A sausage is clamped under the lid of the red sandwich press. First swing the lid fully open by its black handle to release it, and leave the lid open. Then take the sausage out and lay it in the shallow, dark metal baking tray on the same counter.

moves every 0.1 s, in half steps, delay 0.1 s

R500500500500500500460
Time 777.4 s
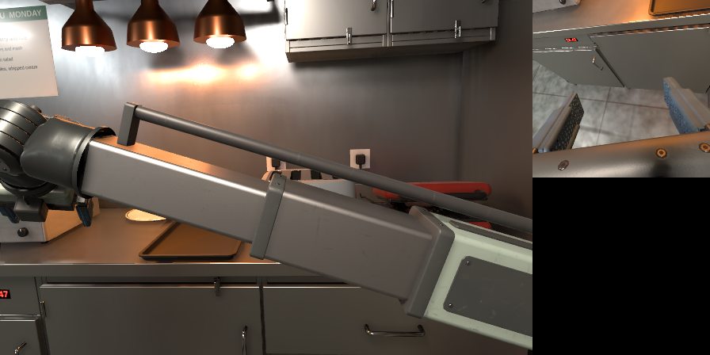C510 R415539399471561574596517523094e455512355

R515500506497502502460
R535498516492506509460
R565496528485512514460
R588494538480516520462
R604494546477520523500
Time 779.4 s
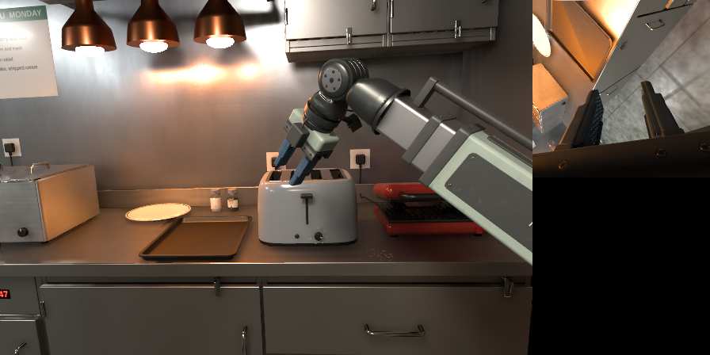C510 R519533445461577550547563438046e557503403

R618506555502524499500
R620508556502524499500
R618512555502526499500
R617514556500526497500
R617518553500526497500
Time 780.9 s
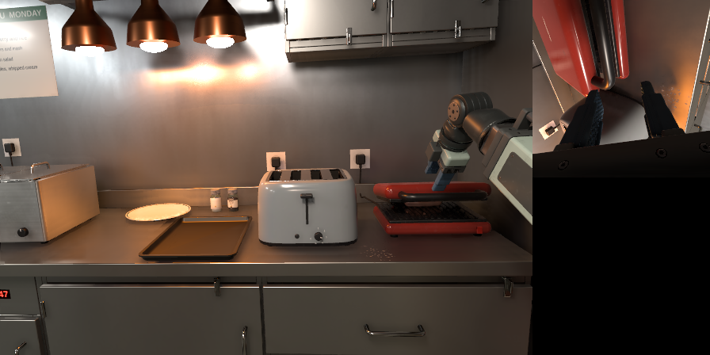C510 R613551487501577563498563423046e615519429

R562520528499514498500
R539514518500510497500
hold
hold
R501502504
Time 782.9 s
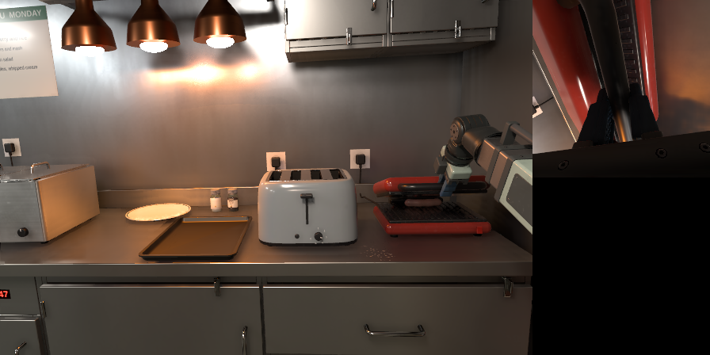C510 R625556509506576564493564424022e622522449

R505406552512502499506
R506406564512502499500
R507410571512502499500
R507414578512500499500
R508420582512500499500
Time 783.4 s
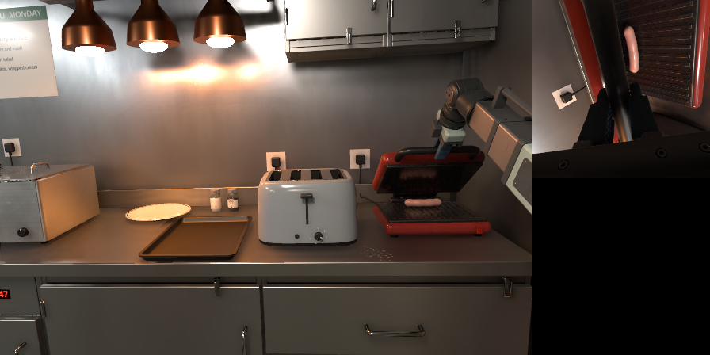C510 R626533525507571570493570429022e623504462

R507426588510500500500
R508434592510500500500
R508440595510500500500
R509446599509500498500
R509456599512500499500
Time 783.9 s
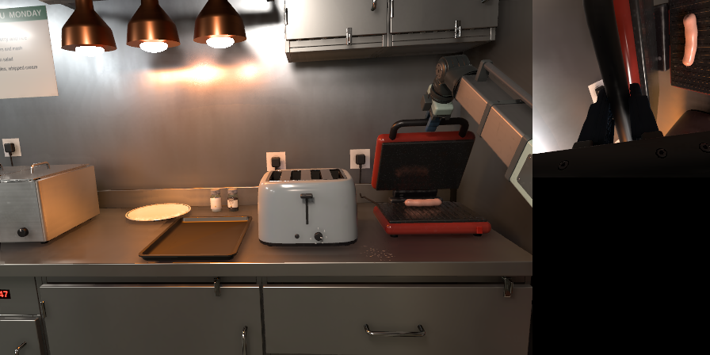C510 R628516548507566575494575435022e624490483

R510464601512500499500
R510472604509500498500
R511476608509500498500
R511486608510500500500
R511492605512500499500
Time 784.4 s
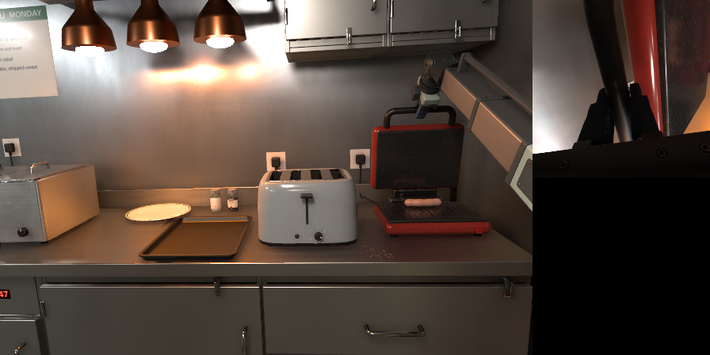C510 R631509577508560580494580441022e626486508

R508500592509500498500
R507504578509500498500
R506504556
R503504536504498499524
R501500517
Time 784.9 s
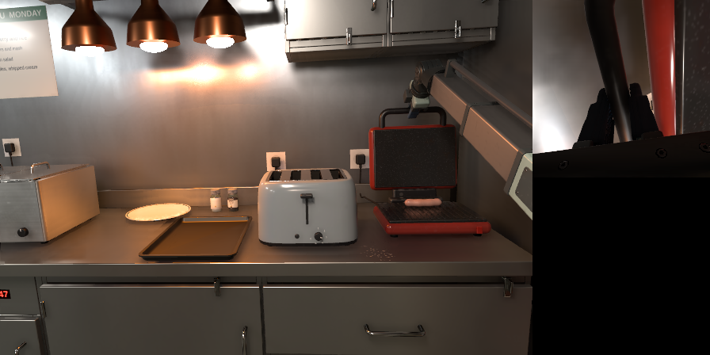C510 R633510596508555583494583445022e628488525

R501498504
hold
hold
hold
hold
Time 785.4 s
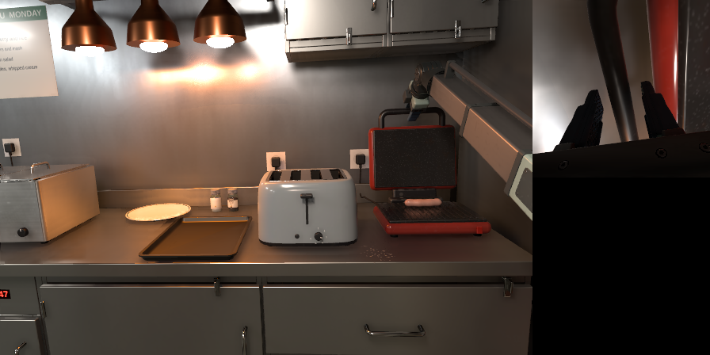C510 R633510596508554584495584446046e628488525

hold
R497488480
R496476455
R490476429497500500500
R485490413493502498500
R482534418480508490500
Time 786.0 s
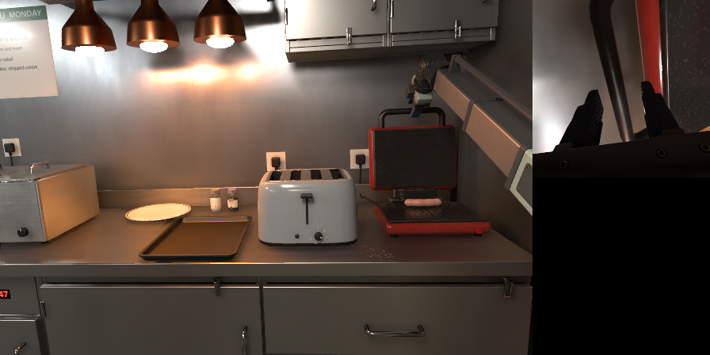C510 R631506582509556582495583444046e626485512

R483578432464512483500
R484600444454514480500
R483606445451516480500
R484604447453516478500
R482602448453516478500
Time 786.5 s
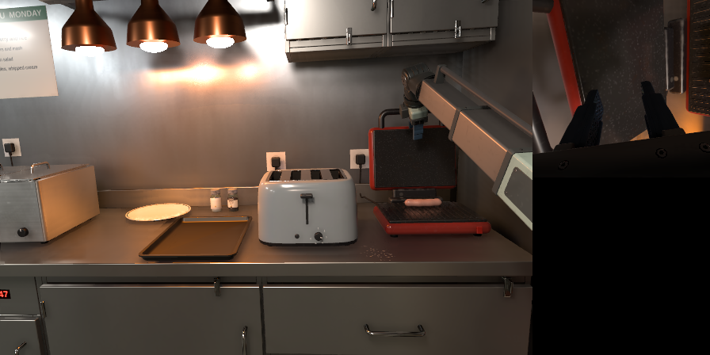C510 R627528568527577557499560420046e615492511

R484602447451516480500
R484598447453514478500
R483600445453514478500
R484590449457514480500
R487570460465512484500
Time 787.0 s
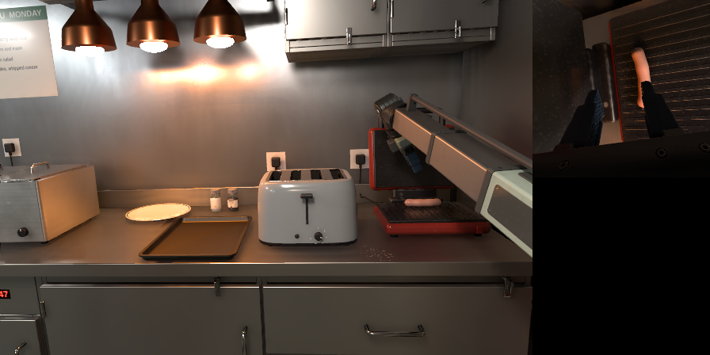C510 R623554553549586517495522403046e599510519

R488550471474508490500
R495526484486504495500
R499508496494502499500
hold
hold
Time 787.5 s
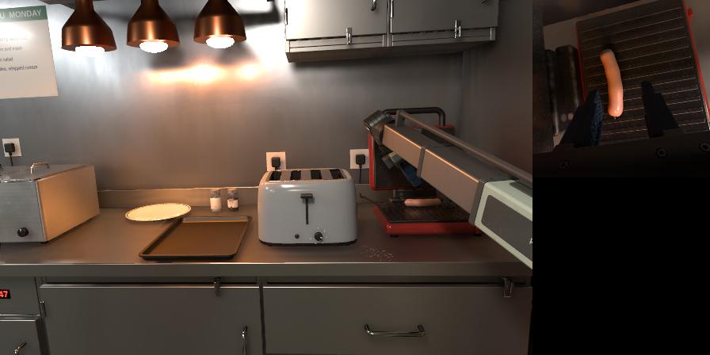C510 R621563548555584500491507401046e593521524

R508516507
R517532512
R526546518
R531552517
R530554512
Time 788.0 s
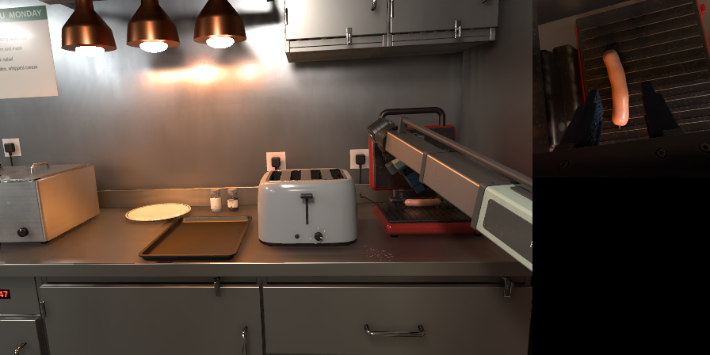C510 R626572551555584500490507401046e598529527

R524544504500498500473
R520534502
R516526501
R507514499
hold
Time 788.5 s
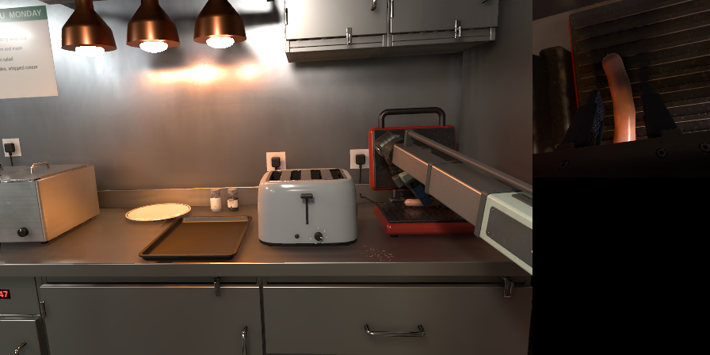C510 R631580552555584501491507401039e602536527

R500500500
hold
hold
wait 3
R498476497
R494448495
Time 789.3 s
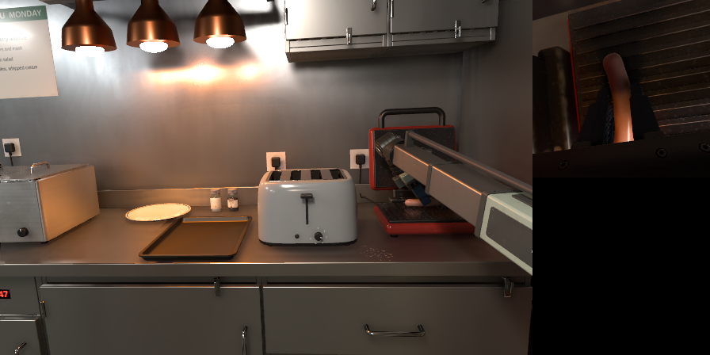C510 R631580552555584501491507401023e602535527

R489418493500496500500
R484404492500492500500
R473396491500482500500
R460396491500472500500
R443404491502468499500
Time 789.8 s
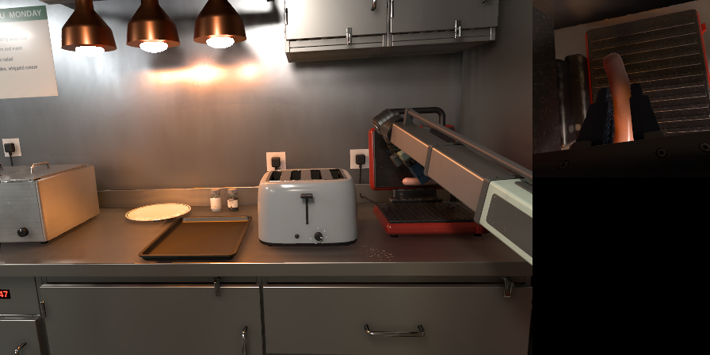C510 R626557550554584506501507400023e597513521

R427416491502466499500
R413436492500468500500
R399450490500468500500
R391470493500468500500
R390482492500466500500
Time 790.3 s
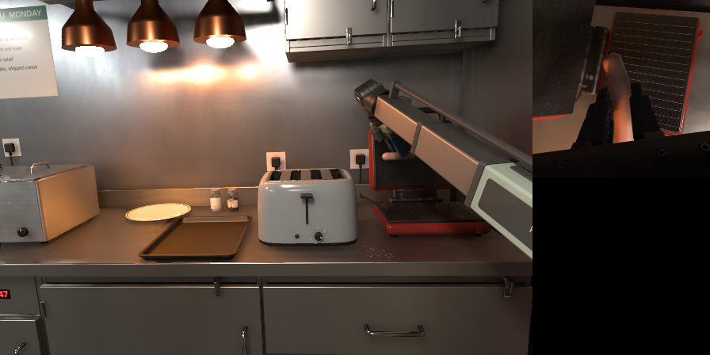C510 R606539548551584521528507404023e583500513

R388494493500466500500
R385498493500468500500
R384500494500468500500
R384500494500468500500
R384500491500468500500
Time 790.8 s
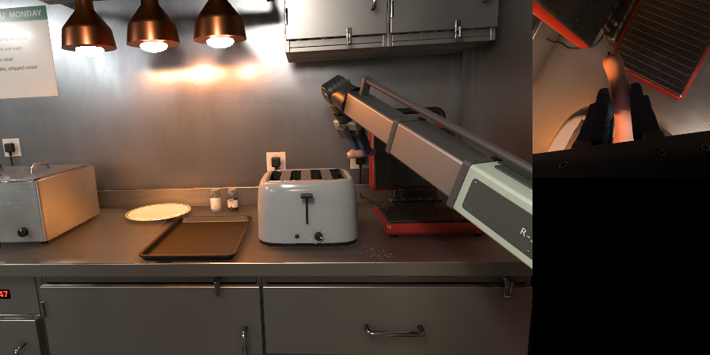C510 R576537546542583535555507417023e560498504

R385500493498466501500
R385500493500466503500
R381500494501466502500
R383500492500468500500
R381502491500468500500
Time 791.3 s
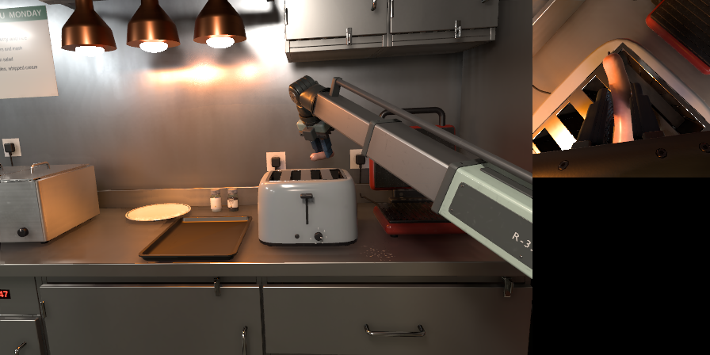C510 R541537544528584547580507440023e534498496

R386500490500468500500
R384500491500466500500
R381500491498466501500
R383500492500468503500
R383498489501468502500
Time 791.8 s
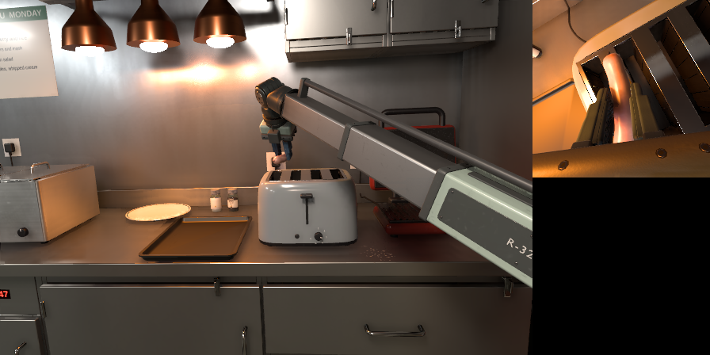C510 R510537541513584553594506467023e514498492

R385498488500468500500
R383502489500466500500
R384506491500466500500
R383518489501466502500
R389530490501468502500
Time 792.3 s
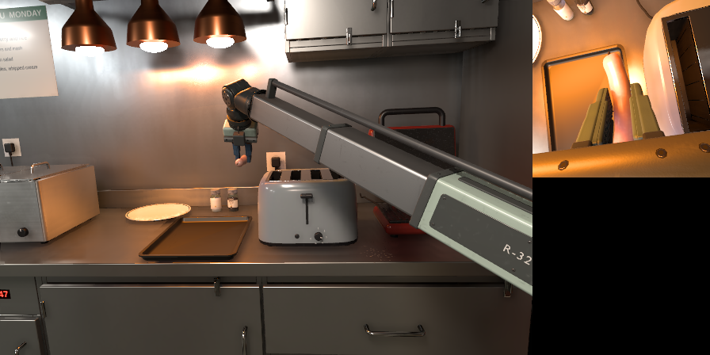C510 R479538539497584555600506496023e494499489

R396550490498468501500
R409564490498468501500
R425582492500466500500
R441594493501466502500
R458606495501470502500
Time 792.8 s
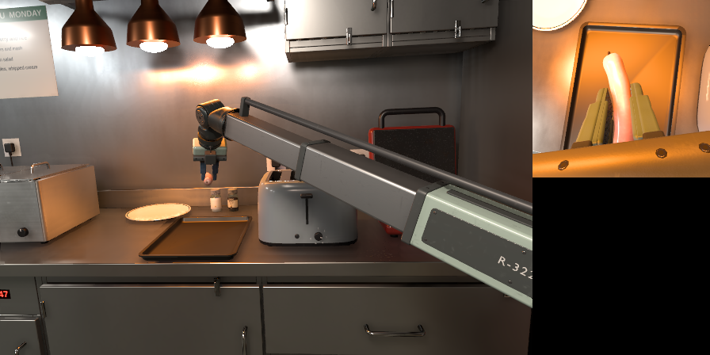C510 R454555536480584551596506527023e482516490

R474606495500474500500
R485610497500484500500
R492608499
R494596499
R496576498
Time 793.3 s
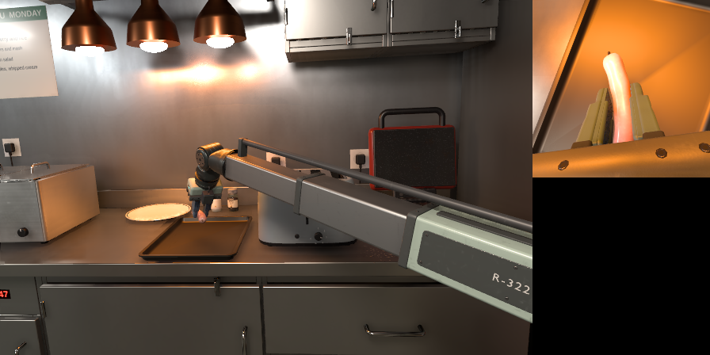C510 R448583536472583548591507541023e481541490

R497552500
R499536498
R500518500
hold
hold
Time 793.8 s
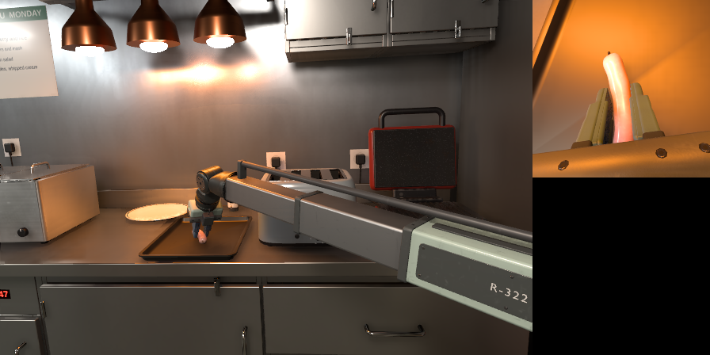C510 R448594535472583548591507541023e481549490

hold
R500500500500500500522
hold
hold
hold
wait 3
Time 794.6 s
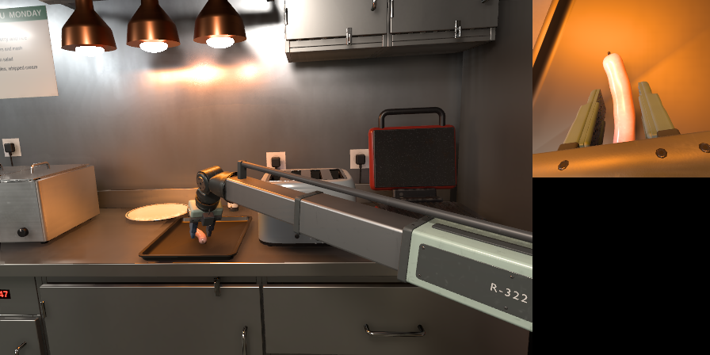C510 R448594535472583548591507541045e481548490

hold
R502492496
R507476489
R512454480
R517434469
R520422464
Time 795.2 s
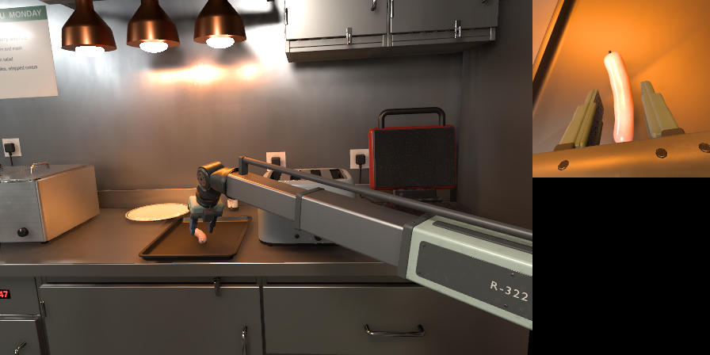C510 R449589533472583548591507541045e482544488

R522418463
R520426467
R515438471
R509464483
R504484492
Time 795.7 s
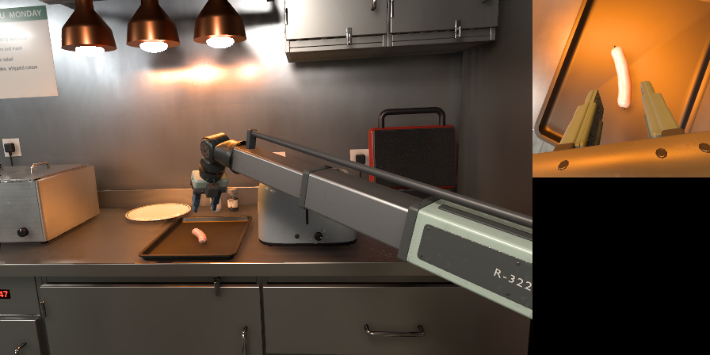C510 R454569524472583548591507541045e488525479

hold
hold
hold
hold
hold
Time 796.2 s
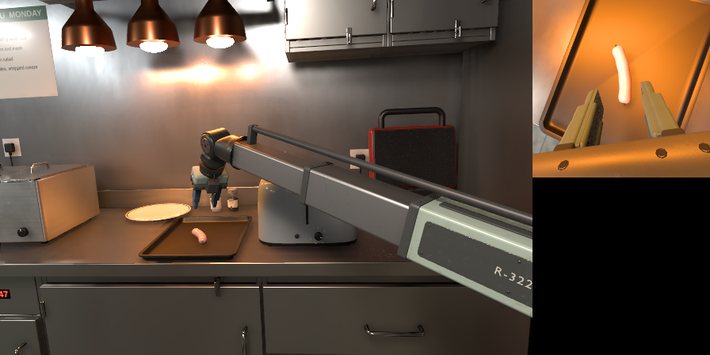C510 R455568523472583548591507541045e488525478

hold
hold
hold
hold
hold
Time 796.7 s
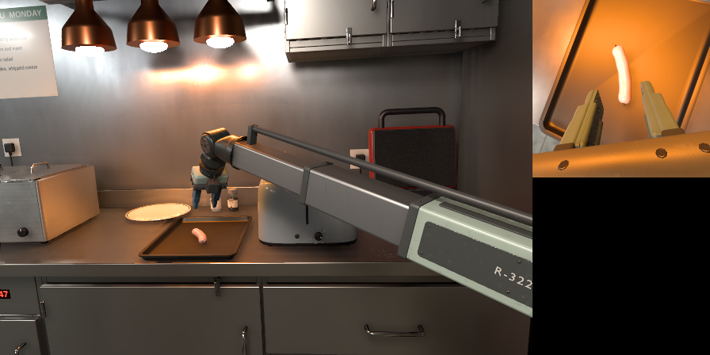C510 R455568523472583548591507541045e488525478

done
